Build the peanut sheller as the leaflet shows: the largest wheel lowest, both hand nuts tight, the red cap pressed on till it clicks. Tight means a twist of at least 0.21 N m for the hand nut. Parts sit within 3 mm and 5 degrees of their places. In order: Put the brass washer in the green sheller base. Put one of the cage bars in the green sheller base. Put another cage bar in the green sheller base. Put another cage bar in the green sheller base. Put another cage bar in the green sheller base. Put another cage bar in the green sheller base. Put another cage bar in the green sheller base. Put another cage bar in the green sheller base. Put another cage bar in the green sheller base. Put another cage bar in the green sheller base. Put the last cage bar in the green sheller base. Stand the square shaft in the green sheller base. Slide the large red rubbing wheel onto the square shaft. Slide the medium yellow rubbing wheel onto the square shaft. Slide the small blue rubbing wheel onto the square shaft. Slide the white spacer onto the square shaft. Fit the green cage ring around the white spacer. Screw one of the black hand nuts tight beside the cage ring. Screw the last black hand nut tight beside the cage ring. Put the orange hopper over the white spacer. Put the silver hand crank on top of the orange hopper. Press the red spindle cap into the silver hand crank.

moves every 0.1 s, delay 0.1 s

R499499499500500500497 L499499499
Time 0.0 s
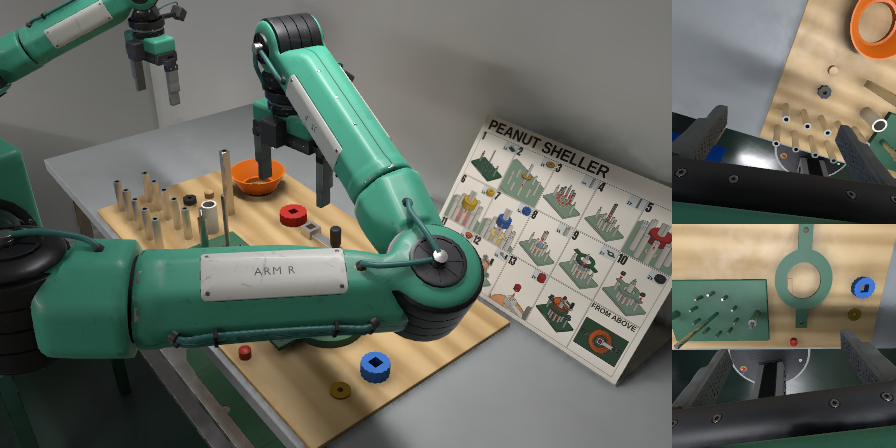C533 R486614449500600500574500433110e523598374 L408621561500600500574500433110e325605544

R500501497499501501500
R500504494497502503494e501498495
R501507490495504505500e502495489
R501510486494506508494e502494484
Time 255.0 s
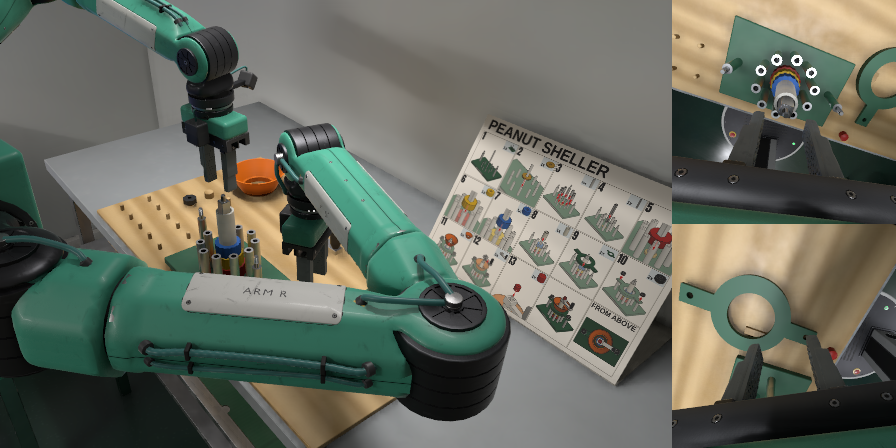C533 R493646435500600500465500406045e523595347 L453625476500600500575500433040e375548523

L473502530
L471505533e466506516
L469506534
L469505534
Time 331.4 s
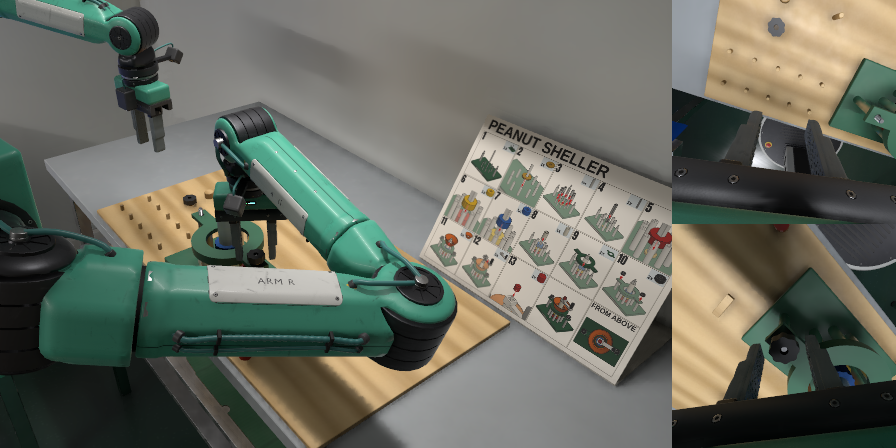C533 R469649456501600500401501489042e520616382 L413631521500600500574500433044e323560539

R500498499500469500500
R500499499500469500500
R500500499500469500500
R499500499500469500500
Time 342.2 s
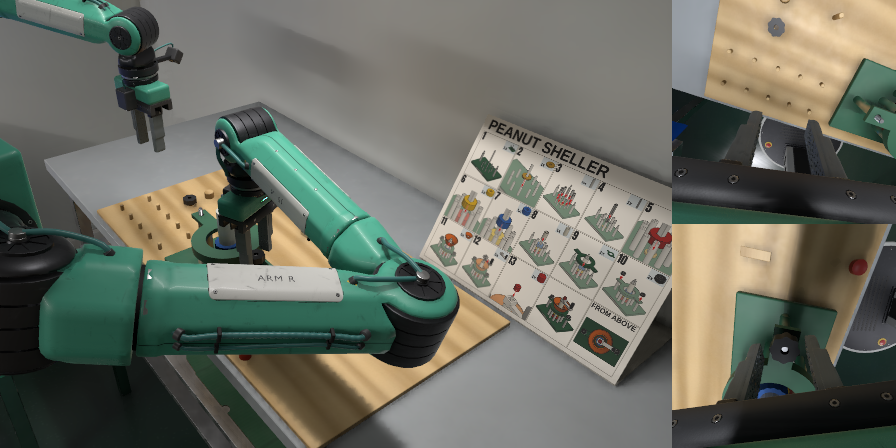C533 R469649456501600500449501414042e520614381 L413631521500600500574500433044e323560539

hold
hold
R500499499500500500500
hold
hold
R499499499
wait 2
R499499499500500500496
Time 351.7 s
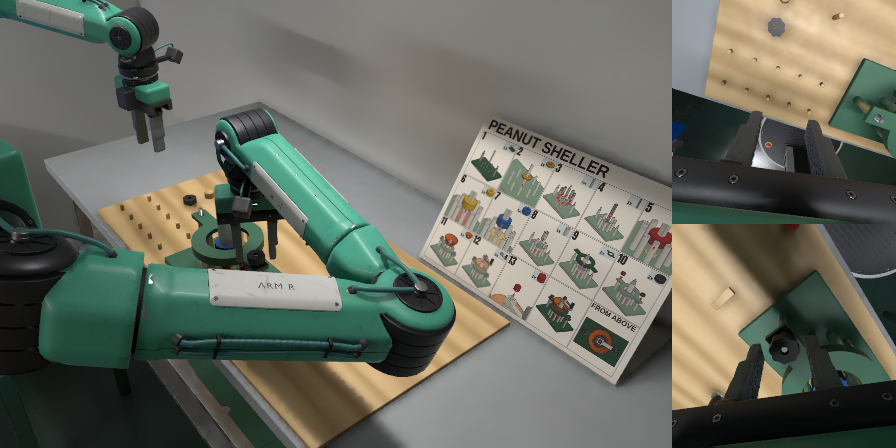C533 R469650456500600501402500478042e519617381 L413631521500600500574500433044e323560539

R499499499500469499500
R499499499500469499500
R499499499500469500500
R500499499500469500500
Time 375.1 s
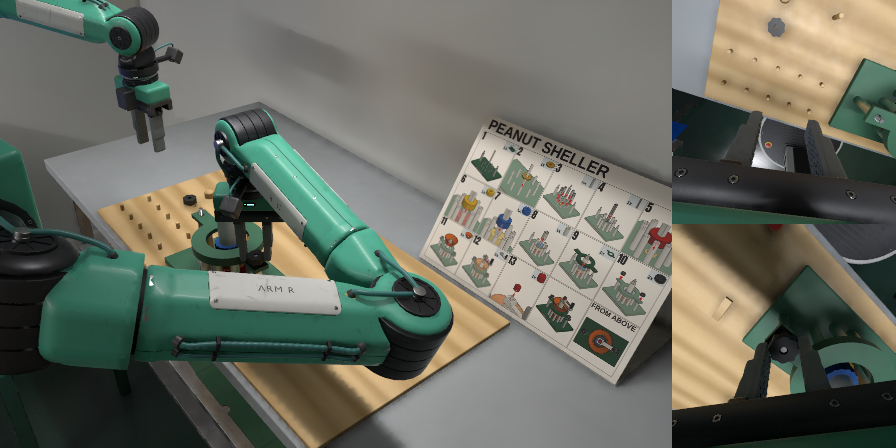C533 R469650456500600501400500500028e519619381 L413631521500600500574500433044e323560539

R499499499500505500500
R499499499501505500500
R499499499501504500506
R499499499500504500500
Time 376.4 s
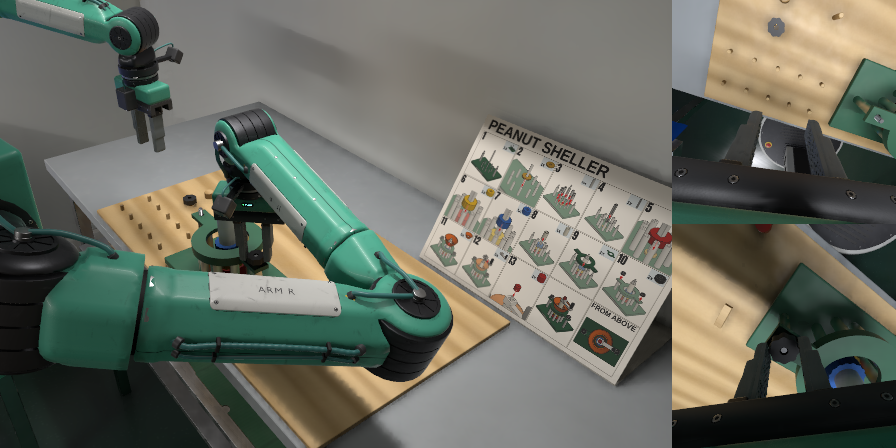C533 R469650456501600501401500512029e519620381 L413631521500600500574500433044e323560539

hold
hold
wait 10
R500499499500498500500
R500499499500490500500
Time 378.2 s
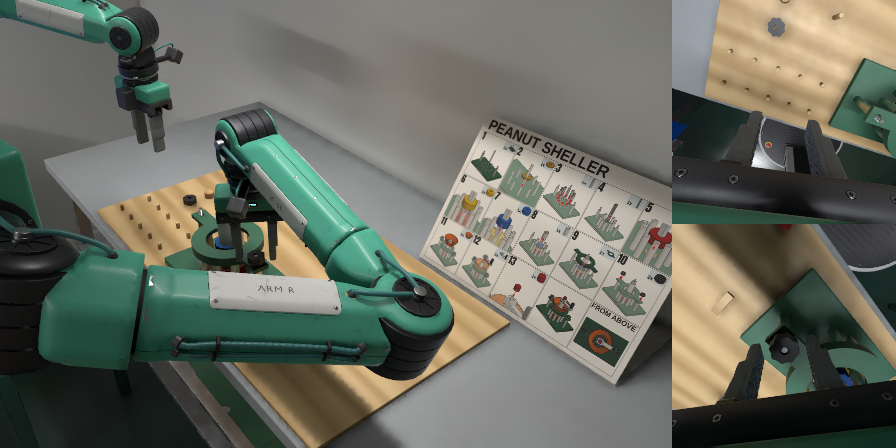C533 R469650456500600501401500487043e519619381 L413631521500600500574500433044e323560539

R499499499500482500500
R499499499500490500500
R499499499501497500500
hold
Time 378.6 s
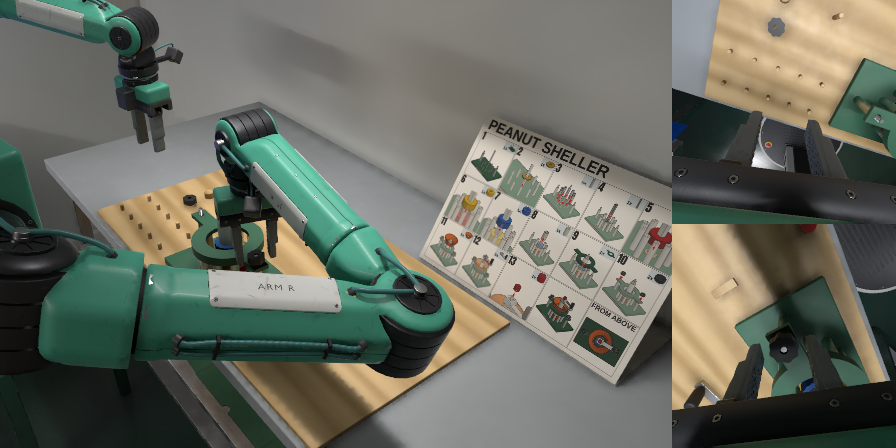C533 R469650456500600501405500467043e519618381 L413631521500600500574500433044e323560539

R500499498500500500500
hold
hold
hold
R499500499500500500492
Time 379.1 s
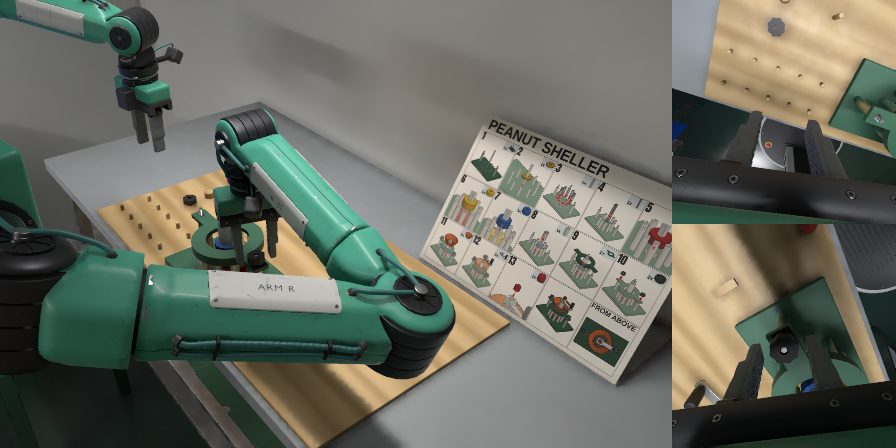C533 R469650456500600501406500467043e519618381 L413631521500600500574500433044e323560539

hold
R500499499500500500492
R500499500500500500492
R500499500500500500492
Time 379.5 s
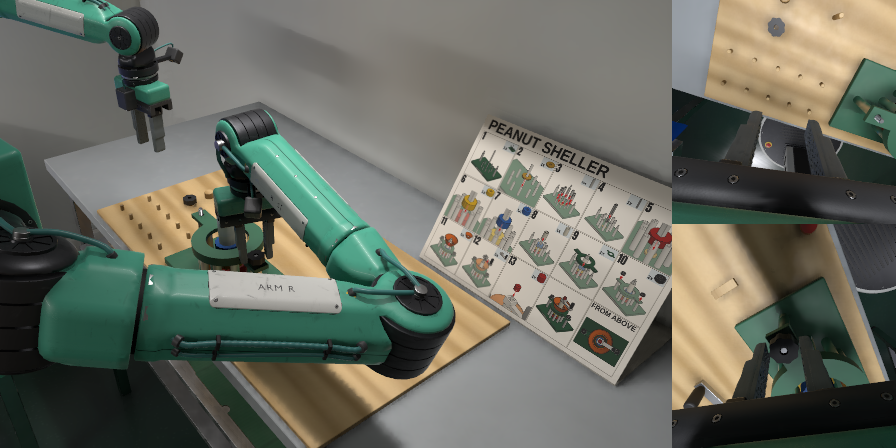C533 R469650456500600501406500467029e519618381 L413631521500600500574500433044e323560539

hold
R499499499
R499499499501500500492
hold
hold
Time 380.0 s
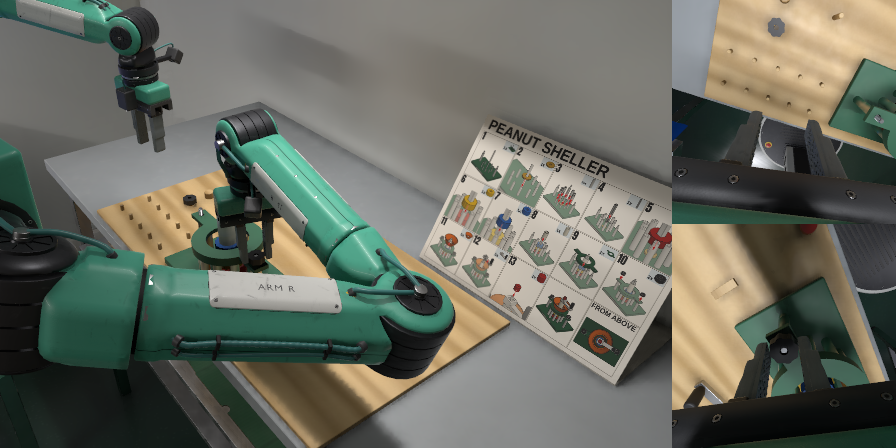C533 R469650456500600501406500467028e519618381 L413631521500600500574500433044e323560539

hold
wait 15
R500499499500501500500
R500499499500505500500
R500499499500510500500
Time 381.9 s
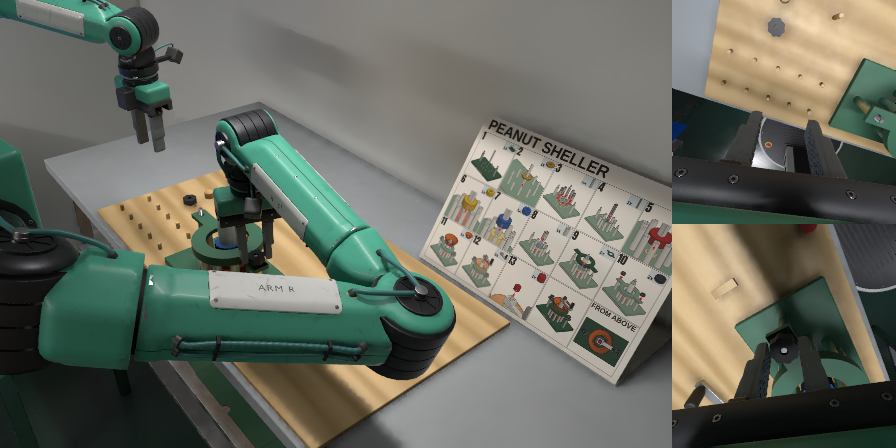C533 R469650456500600502405500468028e519618381 L413631521500600500574500433044e323560539

R499499499500512500500
R499499500500511500500
R499499500500511500500
R500499499500511500500
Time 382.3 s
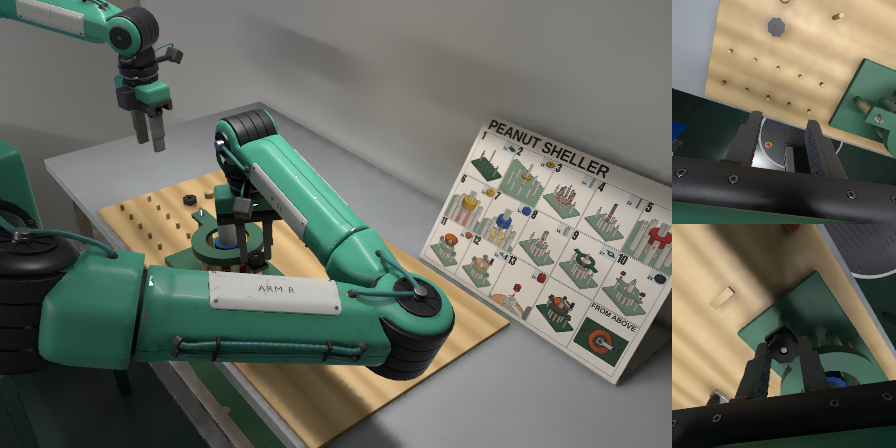C533 R469650456500600501401500484027e519619381 L413631521500600500574500433044e323560539

R500499499500511500500
R500499499500512500500
R499499499500497500500
R499499499500492500500
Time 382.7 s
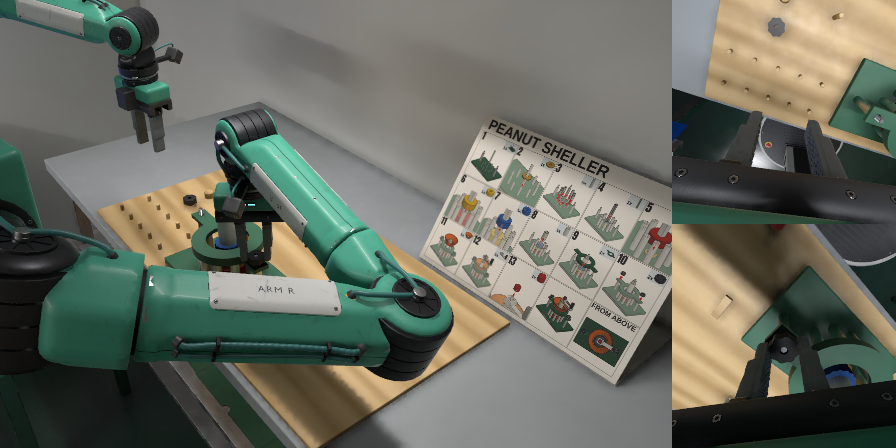C533 R469650456500600501400500497027e519619381 L413631521500600500574500433044e323560539

hold
hold
R500499499500499500492
R500499499500499500515
hold
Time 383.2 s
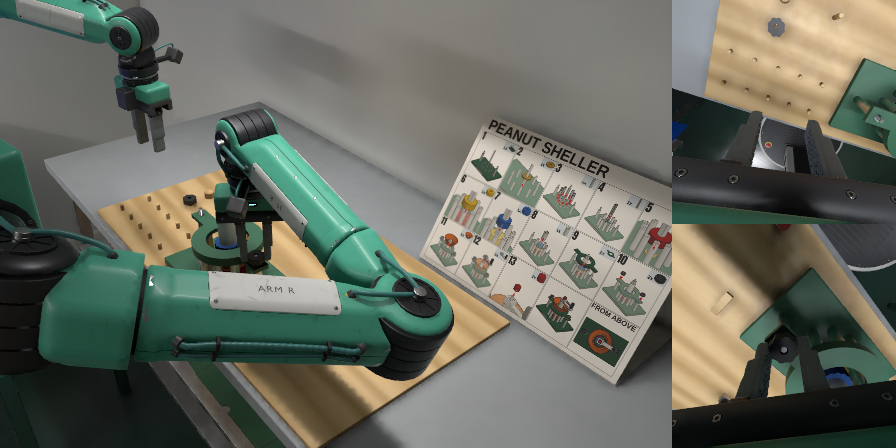C533 R469650456500600501400500491029e519619381 L413631521500600500574500433044e323560539

hold
hold
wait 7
R500493499e503489501 L501504503500499500500
R502487500500499500500e505478500 L503510507500498500500
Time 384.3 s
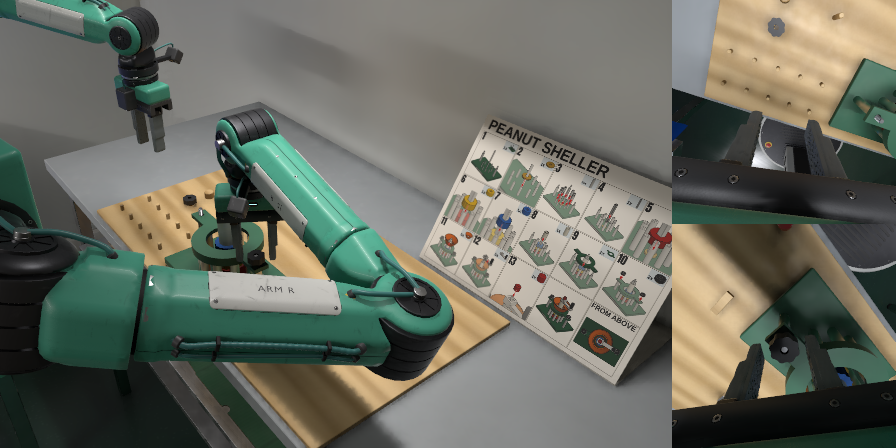C533 R469650456500600501400500490042e519619381 L413631521500600500574500433044e323560539

R509484503500495500500e506472498 L506517512500497500500
R517485505500491500500e506473495 L508522516500496500500
R524490506500489500500 L509526519500495500500
R528494508499487500500 L510525520501495500500
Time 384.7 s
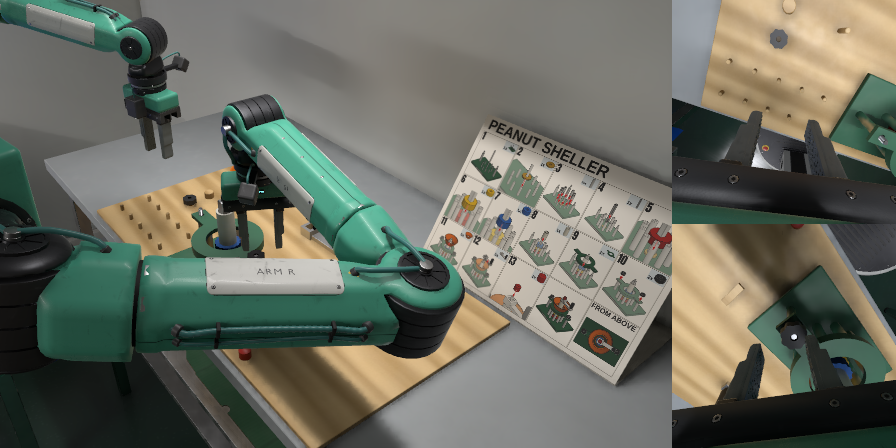C533 R473644458500600501401500484042e521608380 L416638526500600500577500436044e326563540

R528499511499487500500 L510524521501495500500
R527503514500487500505 L510524521500495499500
R527505515501487499500 L509525520500495499500
R527505515501488499500 L507526518501495500500e514512503
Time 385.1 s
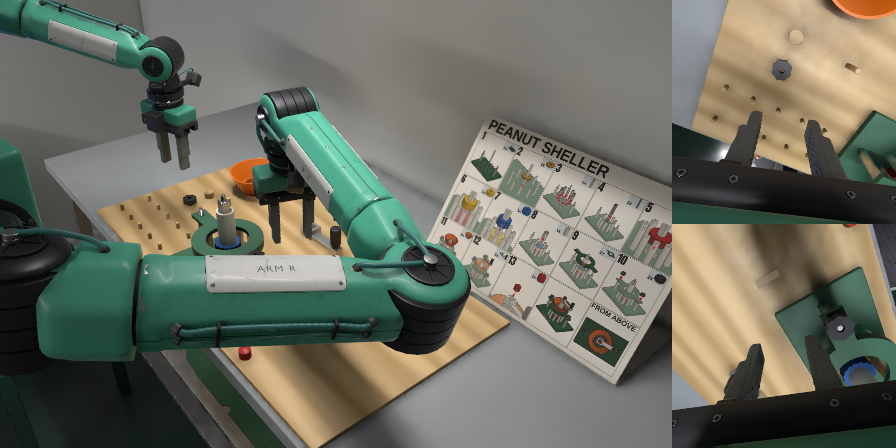C533 R485644462499600500406499465047e522607379 L421649535500600500582500442044e331569542

R526504515500488500500 L505528511501497500500
R526504515500488500500 L504529505
R527505515500488499500 L501525502
R527505514501488499503 L499518500
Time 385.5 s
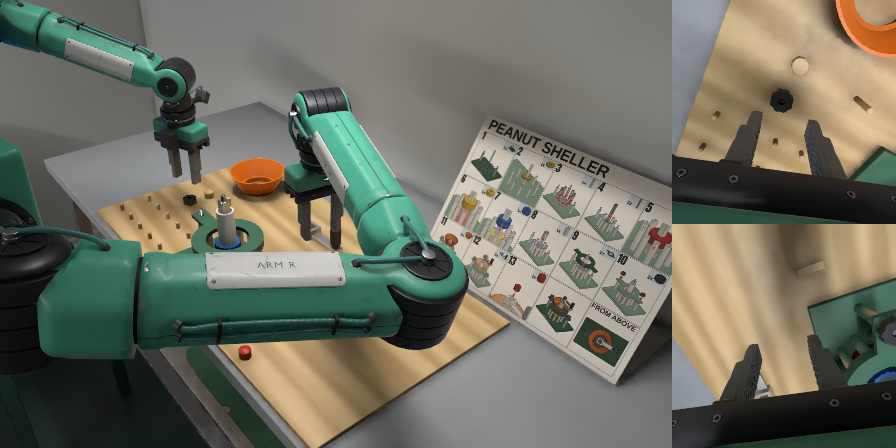C533 R497646469499600500414499448047e521606381 L423661541499600500584500446044e335575543

R521504512501490500500 L498511499e504504500
R514502508501493500497 L498505500
R507500504500496499500 L499502500
L499503500
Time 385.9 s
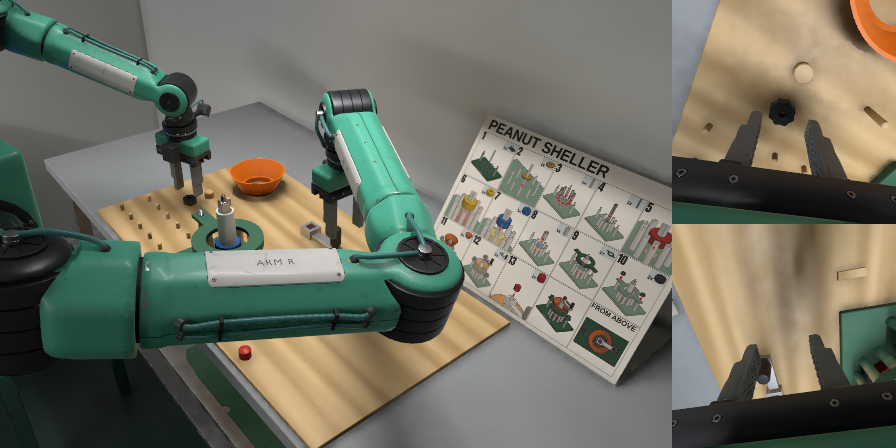C533 R506648475499600500423500436045e521607383 L423667541500600500584500446044e336577543

L499504499
R500499499 L500504499
hold
hold
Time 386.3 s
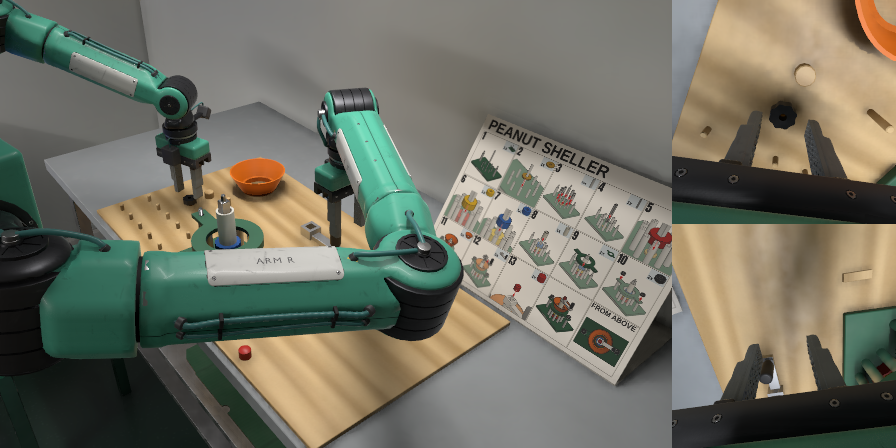C533 R507648475500600500424500435045e521606384 L423669541500600500584500446044e337578543

hold
L499501499500500500496
L500503499500501500500
L500504500
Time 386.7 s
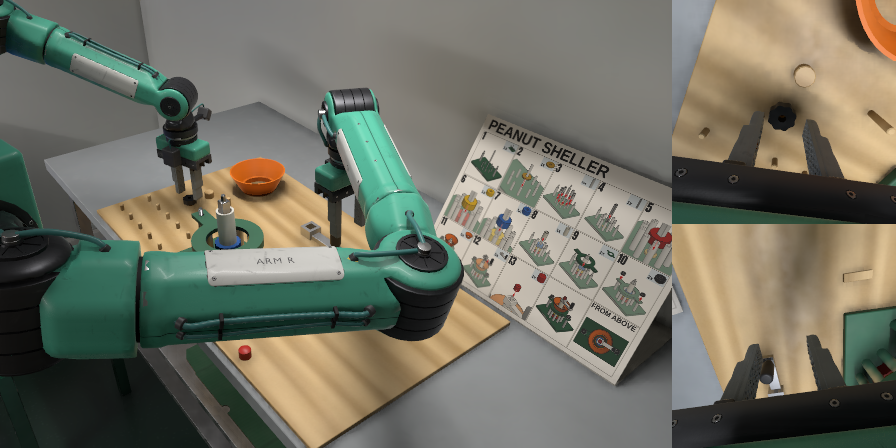C533 R507648475500600500424500435045e521606384 L423670541500600500584500446040e337578544

L500503500
L499503499
L499503499
L498503500
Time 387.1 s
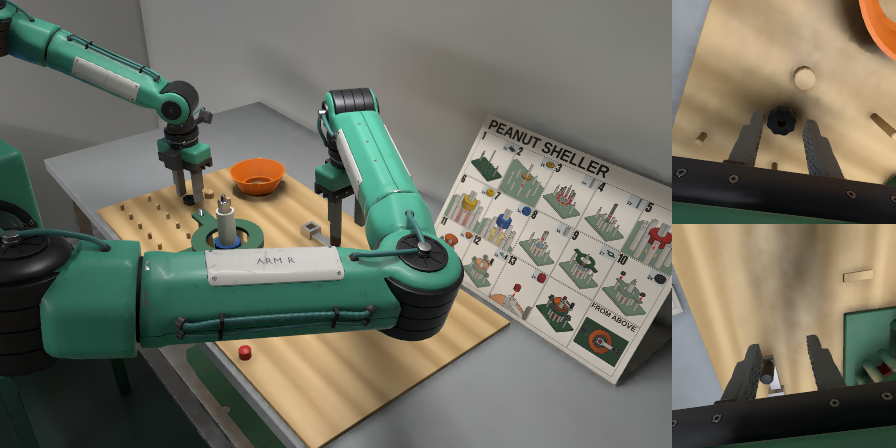C533 R507648475500600500424500435045e521606384 L423672541500600500584500445040e338579544

L498502501
L499502500
L500502499
L500502499
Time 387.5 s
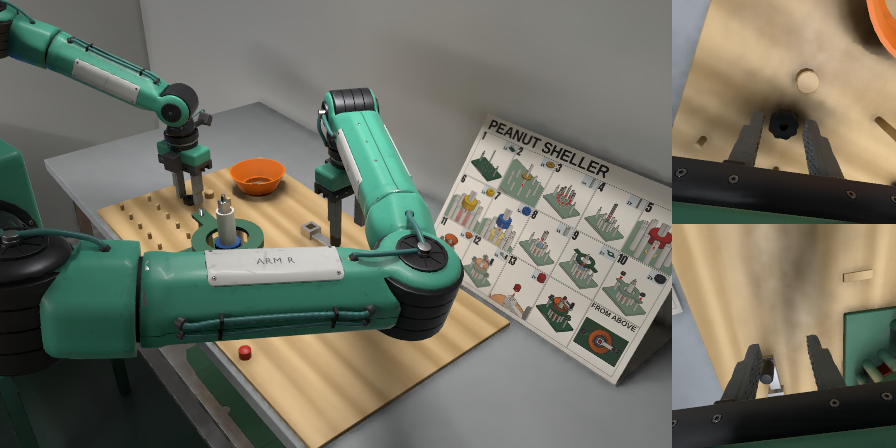C533 R507648475500600500424500435045e521606384 L423673542500600500584500445040e338580544

hold
L499499499
L499499499500500500495
hold
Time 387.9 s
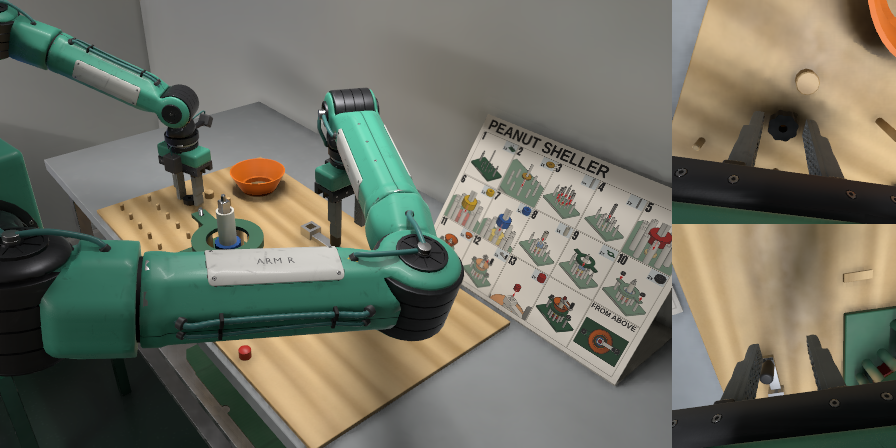C533 R507648475500600500424500435045e521606384 L423674542500600500584500445040e338580544

L499499499500500500495
hold
L500499499500500500495
hold
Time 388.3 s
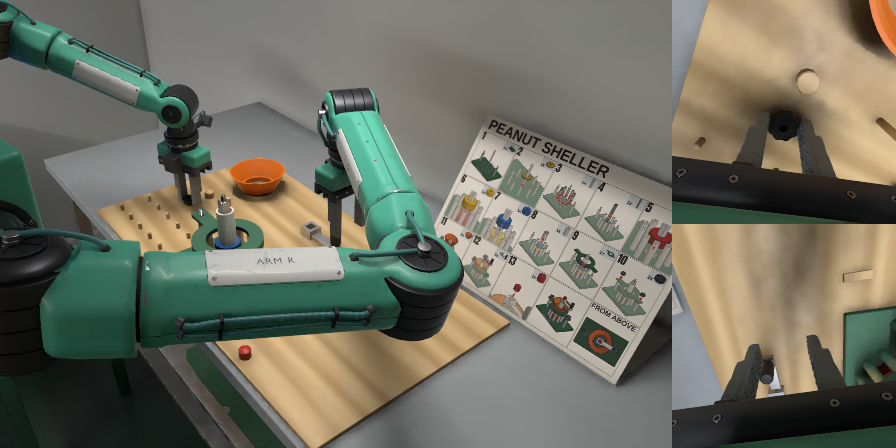C533 R507648475500600500424500435045e521606384 L423674542500600500584500445027e338580544

L499499499500500500495
hold
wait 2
L500496500
L500493500
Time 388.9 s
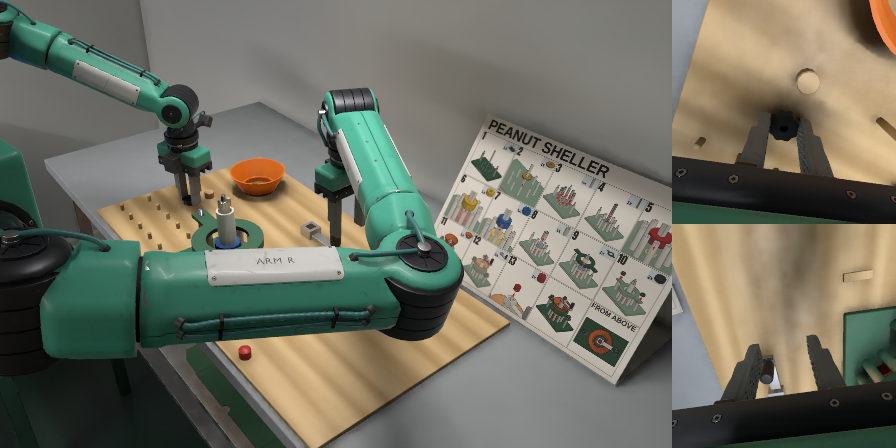C533 R507648475500600500424500435045e521606384 L423674542500600500584500445027e338581544

L499491499
L499491499
L500487498e501493499
L500482497
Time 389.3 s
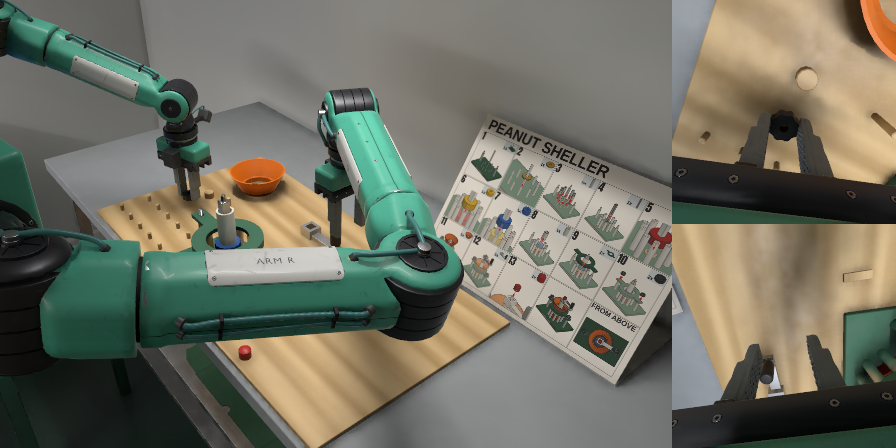C533 R507648475500600500424500435045e521606384 L423670542500600500584500445027e337579544

L502475493
L504470488
L507470480
L508475473e510485496
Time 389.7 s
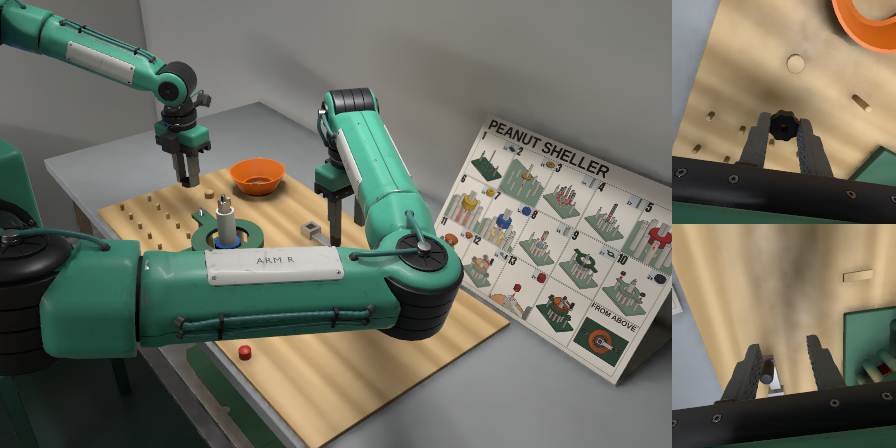C533 R507648475500600500424500435045e521606384 L424659538500600500584500445027e336574543

Re500498501 L508477469
L508476469
L508476469
L509478469
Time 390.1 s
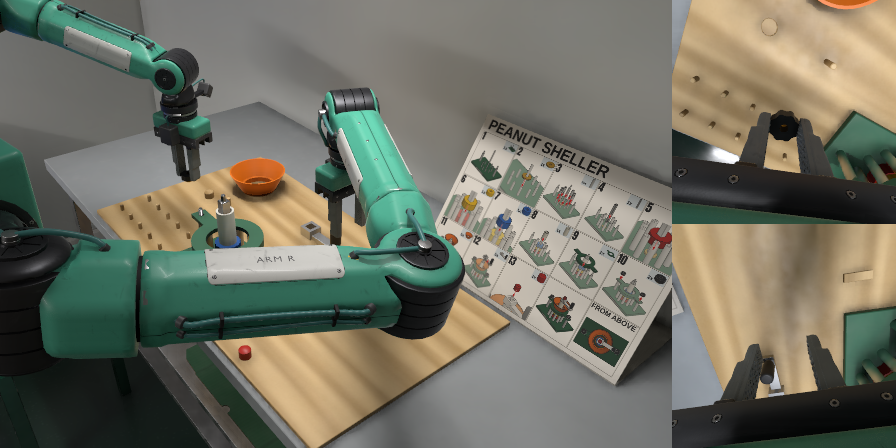C533 R507648475500600500424500435045e521606384 L428651527500600500584501445027e340568541

L511483467
L512487465
L512491464e523491494
L512493464
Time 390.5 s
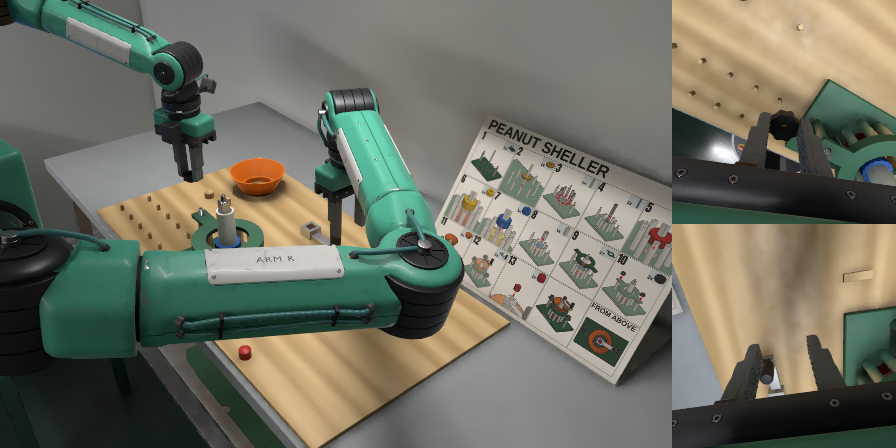C533 R507648475500600500424500435045e521606384 L432643513499600500584501445027e346563539

L511493464
R499499499 L510494464
L509499472e521496493
L507504481
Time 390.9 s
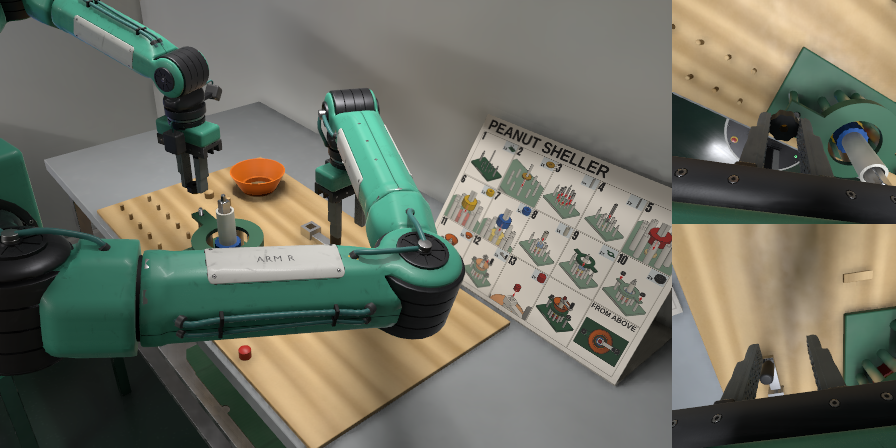C533 R507648475500600500424500435045e521605384 L438641496499600500584501445027e356560536

L503505491
L500504497
L499504500
L499504500
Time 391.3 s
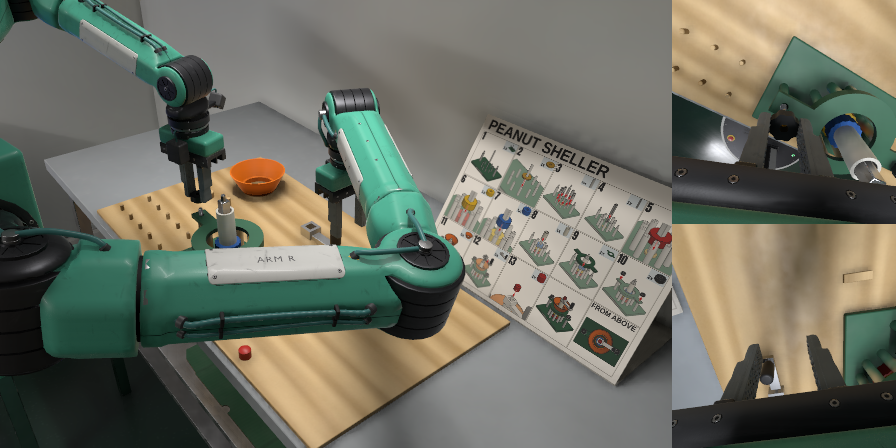C533 R507648475500600500424500435045e521605384 L439643493499600500584500445027e361559534

L499504500
L499503500
L499503500
L499504500
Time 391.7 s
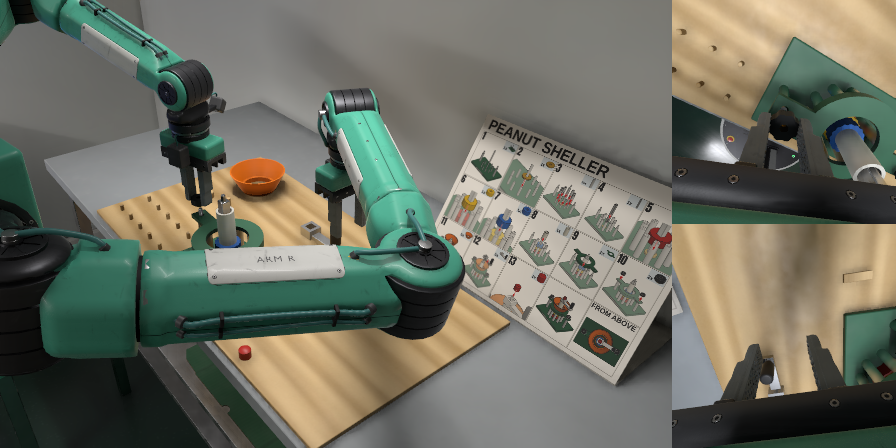C533 R507648475500600500424500435045e521605384 L439645493500600500584500445027e361561535

hold
hold
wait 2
L500499500
L500500500
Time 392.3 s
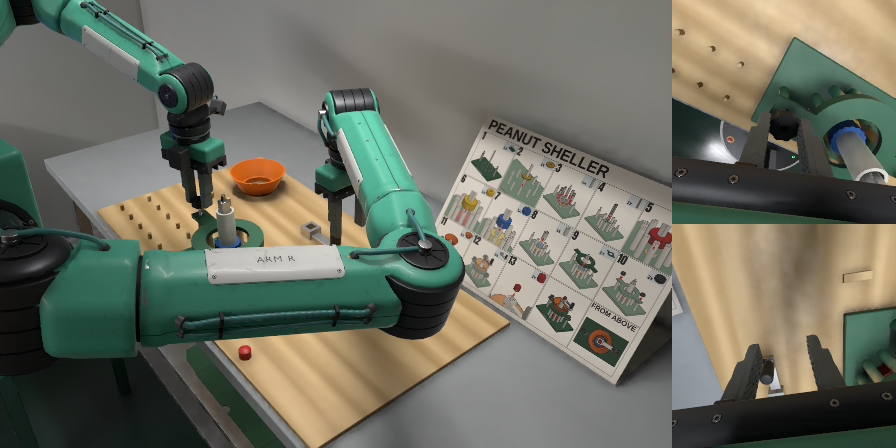C533 R507648475500600500424500435045e521605384 L439646493500600500584500445027e362561535

hold
L499500499
L499500500
L500501500
hold
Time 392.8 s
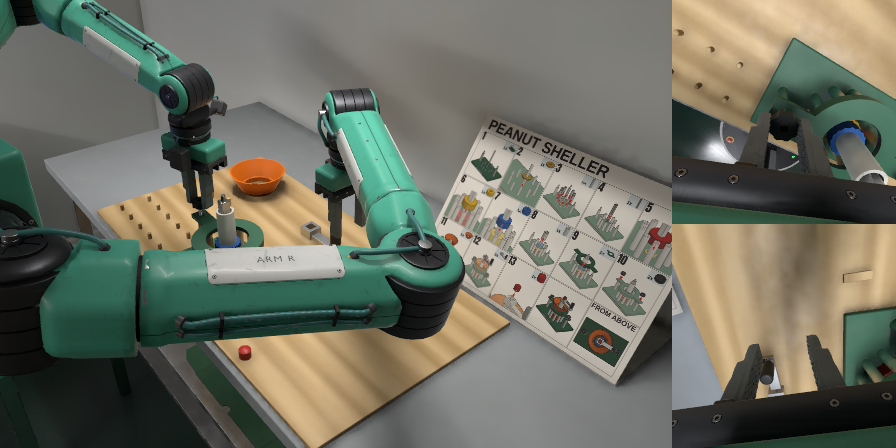C533 R507648475500600500424500435045e521605384 L440646493500600500584500445027e362561535

hold
L499500500
hold
L498501499
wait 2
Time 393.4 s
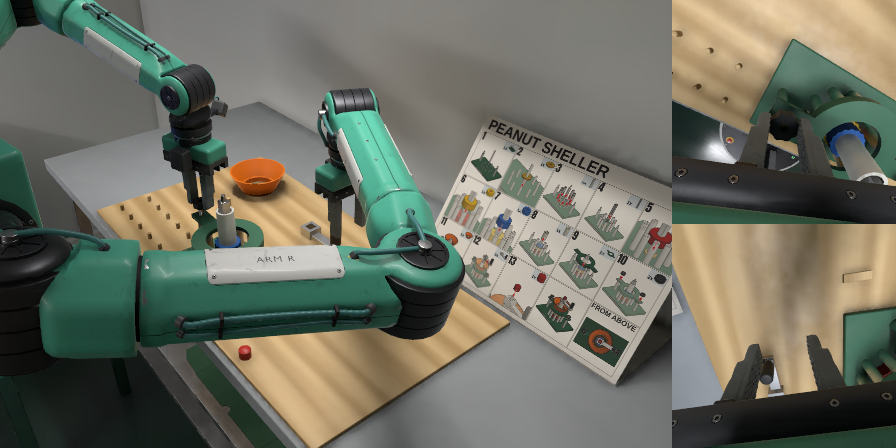C533 R507648475500600500424500435045e521605384 L440647493500600500584500445027e362562535

L498502499
hold
L499499500
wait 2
L498499499
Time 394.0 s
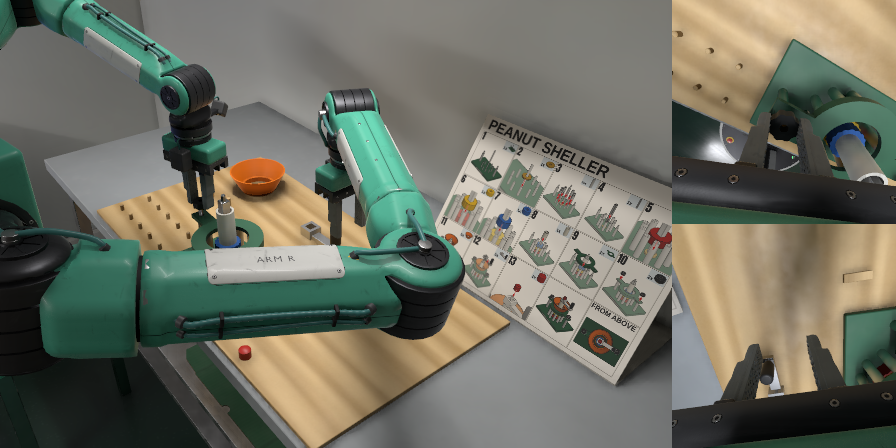C533 R507648475500600500424500435045e521606384 L440647494500600500584500445027e362562535

hold
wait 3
L498499500
hold
hold
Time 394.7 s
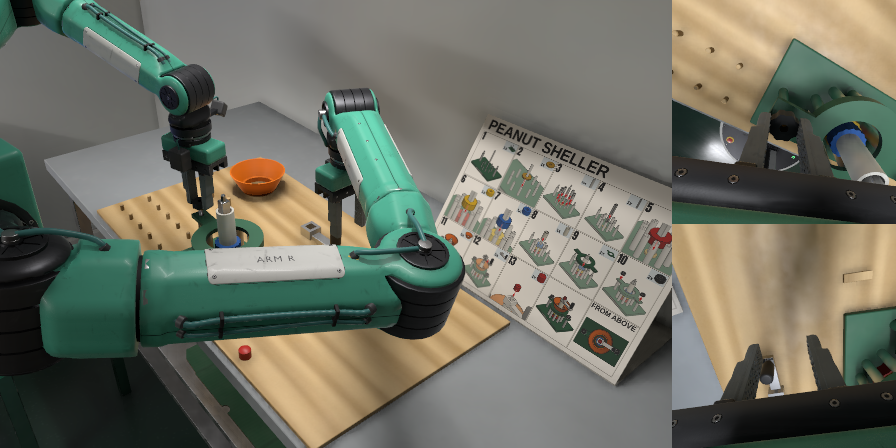C533 R507648475500600500424500435045e521605384 L440647494500600500584500445027e362562535

L499500499
hold
L499501500
L499501500
L499501500
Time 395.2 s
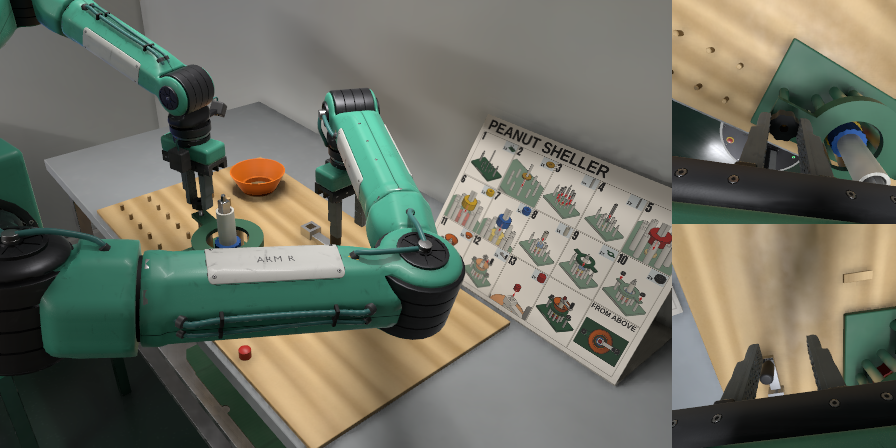C533 R507648475500600500424500435045e521605384 L440647494500600500584500445027e362562535

hold
L498501499
hold
hold
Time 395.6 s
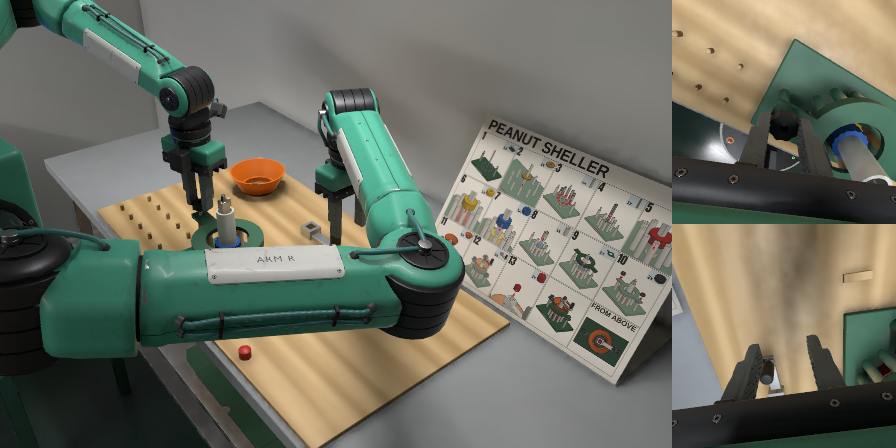C533 R507648475500600500424500435045e521605384 L439648494500600500584500445027e362562535

L499500500
hold
L499501500
hold
L499501500
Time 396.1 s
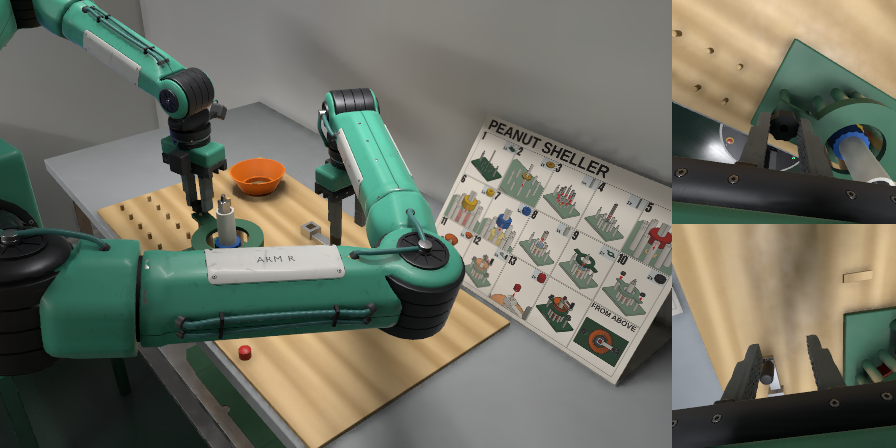C533 R507648475500600500424500435045e521605384 L439648494500600500584500445027e362563535

hold
L499501500
hold
L499500500
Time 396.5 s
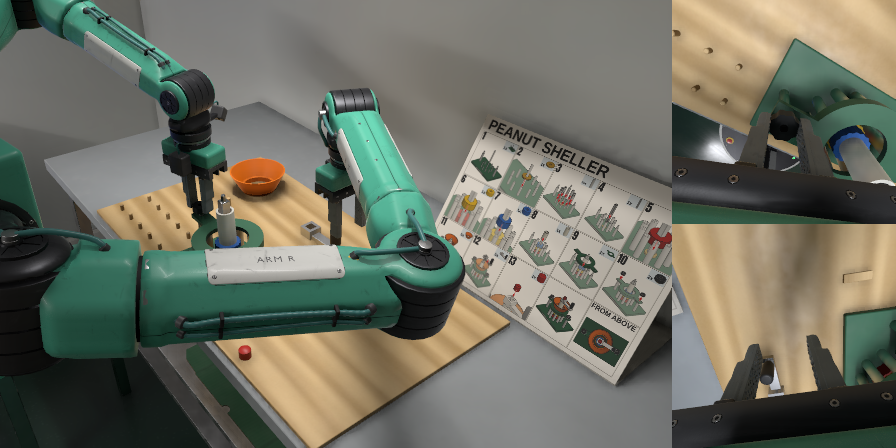C533 R507648475500600500424500435045e521605384 L440649494500600500584500445027e362563535

L499500500
hold
L499501499
hold
L499502500
hold
L499499500
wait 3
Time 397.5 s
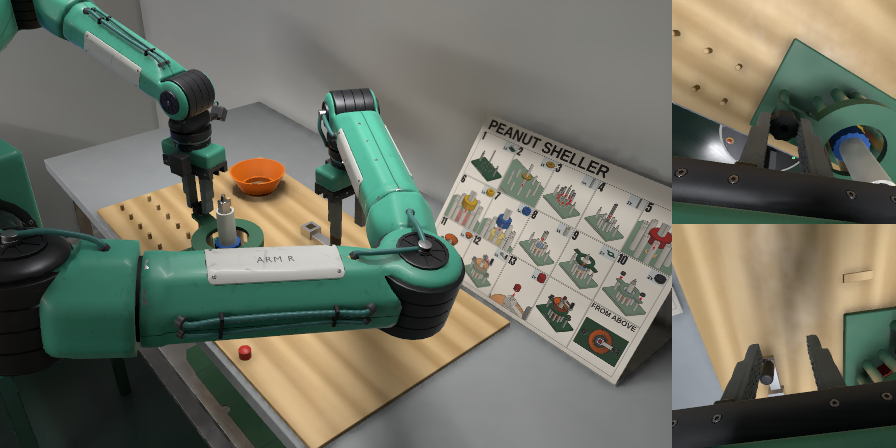C533 R507648475500600500424500435045e521606384 L440649494500600500584500445027e362563535

hold
hold
L499499500500500500506
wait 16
L499499500500501500500
L499499500500507500500
L499499500500513500500
L499499500500515500500
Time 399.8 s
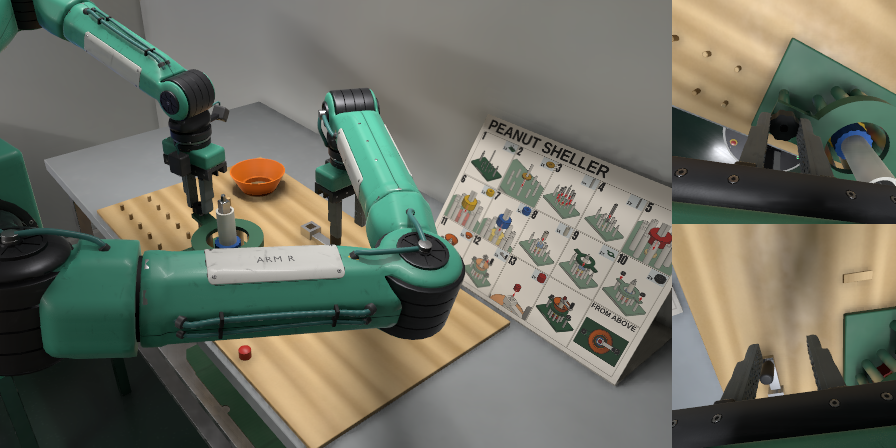C533 R507648475500600500424500435045e521605384 L440649494500600500581500442027e362564535

L499499500500516500500
L499499500500516500500
L499499500500515499500
L499499500500515499500
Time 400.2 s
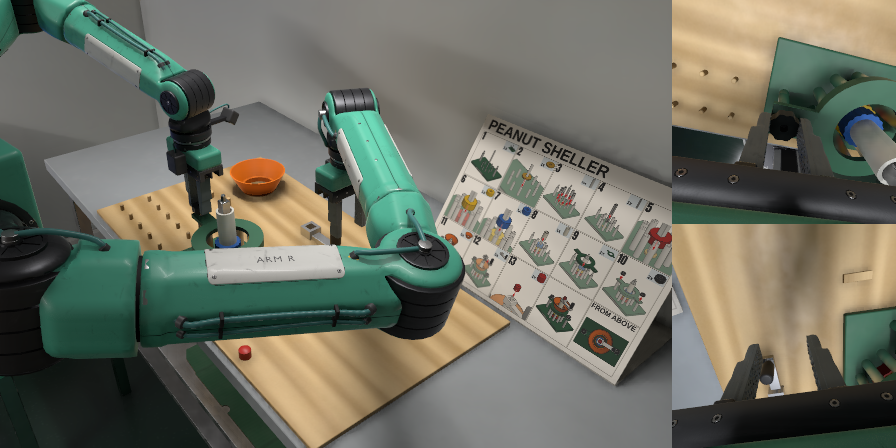C533 R507648475500600500424500435045e521605384 L440649494500600500565500424027e362565536

L499499500500516500500
L499499500500516500500
L499499500500515500500
L499499500500515500500
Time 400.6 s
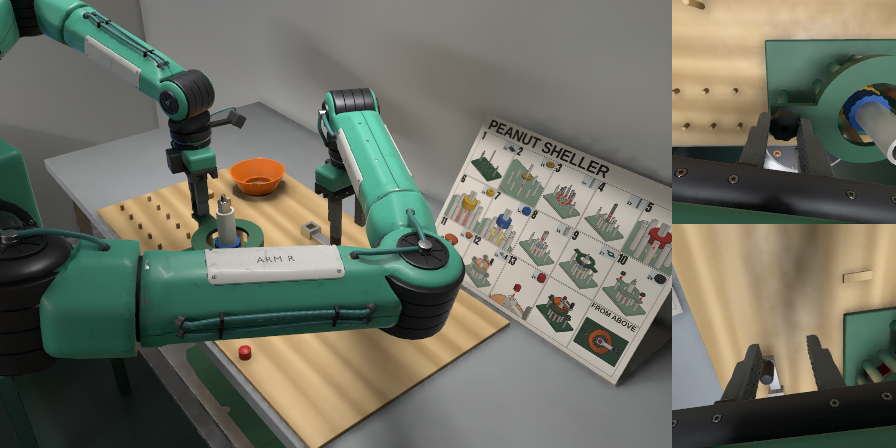C533 R507648475500600500424500435045e521605384 L440649494500600500544500410027e361567537

L499499500500516500500
L499499500500516500500
L499499500500515500500
L499499500500515500500
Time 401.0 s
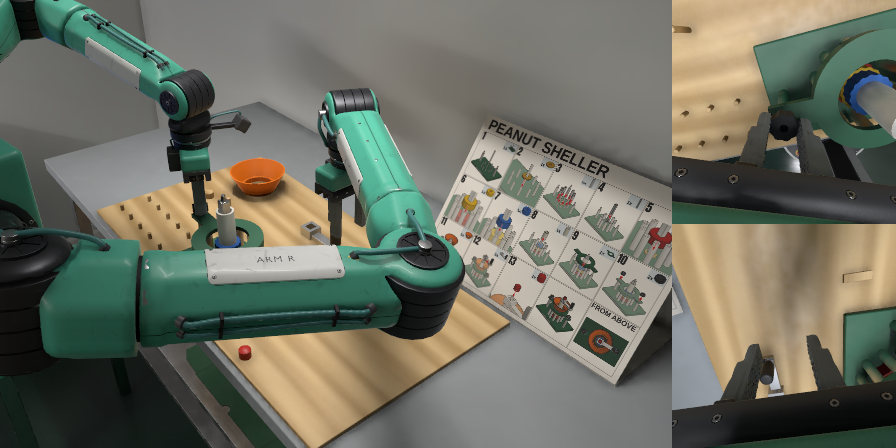C533 R507648475500600500424500435045e521605384 L440649494500600500522500402027e361569537

L499499500500515500500
L499499500500515500500
L499499500500514500500
L499499500500509500500
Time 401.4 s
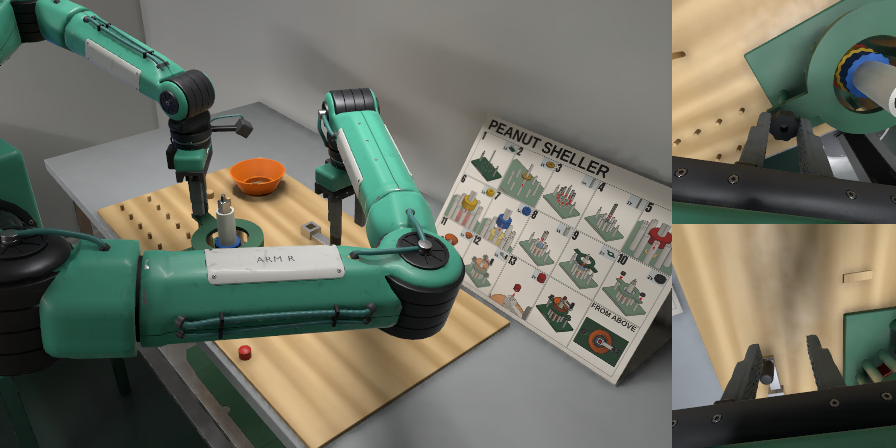C533 R507648475500600500424500435045e521605384 L440649494500600500502500400027e361570538

hold
hold
L499499500500503500500
L499499500500518500500
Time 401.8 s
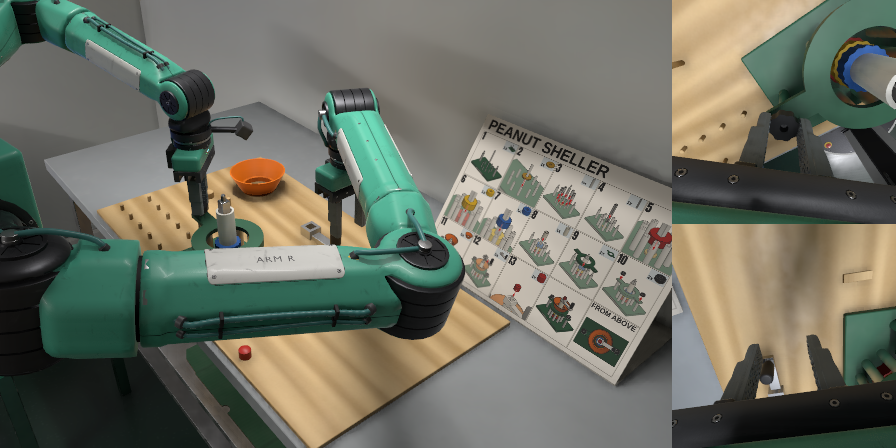C533 R507648475500600500424500435045e521605384 L440649494500600500493500400027e361571538

L499499500500532500500
L499499500500539500500
L499499500500540500500
L499499500500540499500
